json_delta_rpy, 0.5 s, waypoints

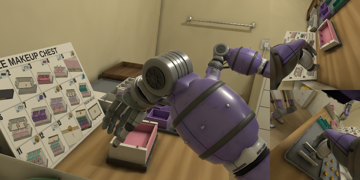R 488 -451 38, 26 0 -97, -3 100 0, 23, tips 15 28 124, 24 66 126, 6 66 125, -10 40 66. L 673 206 128, 39 18 -90, -42 91 0, 36, tips 15 -21 124, 21 -73 125, 4 -72 125, -13 -72 121. Base. Camera 500 728 426, 24 -92 -32, -95 -28 9

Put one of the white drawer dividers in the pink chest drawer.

{"right": {"position": {"x": 0.1, "y": 1.1, "z": -8.8}, "rotation": {"roll": 0.7, "pitch": -0.2, "yaw": 0.0}, "grip": 0.22, "thumb": {"thumb_x": 0.0, "thumb_y": 1.5, "thumb_z": 0.5}, "index": {"index_x": 0.0, "index_y": -2.5, "index_z": 0.0}, "middle": {"middle_x": 0.0, "middle_y": -2.5, "middle_z": 0.0}, "ring": {"ring_x": -0.1, "ring_y": 0.8, "ring_z": -0.6}}, "left": {"position": {"x": 0.0, "y": -0.3, "z": -0.4}, "grip": 0.38, "thumb": {"thumb_x": 0.2, "thumb_y": 0.5, "thumb_z": -0.1}, "index": {"index_x": 0.0, "index_y": 0.2, "index_z": 0.0}, "middle": {"middle_x": 0.5, "middle_y": -0.5, "middle_z": -0.1}, "ring": {"ring_x": 0.0, "ring_y": 0.3, "ring_z": 0.0}}, "base": {"forward": 0.1, "left": -0.2, "turn_left": 0.0}}
